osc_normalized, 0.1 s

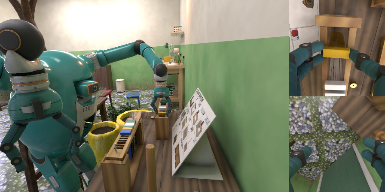R 310 -462 293, 0 0 -100, 68 74 0, 84, tips 0 -51 145, 12 50 147, -12 50 147. L 485 166 149, 0 -1 -100, -100 -5 0, 40, tips 0 28 145, 12 -29 147, -12 -29 147. Base. Camera 589 -726 504, -21 94 -28, 98 20 -6

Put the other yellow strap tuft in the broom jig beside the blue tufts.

[0.000, 0.000, 0.000, 0.000, 0.000, 0.000, -0.33, 0.000, 0.000, 0.000, 0.000, 0.000, 0.000, 0.000, 0.000, 0.000, 0.000, 0.000, 0.000, 0.000, 0.000, 0.000, 0.62, 0.000, 0.000, 0.000, 0.000, 0.008, 0.000, 0.000, 0.000, 0.000, 0.000, 0.000, 0.000]
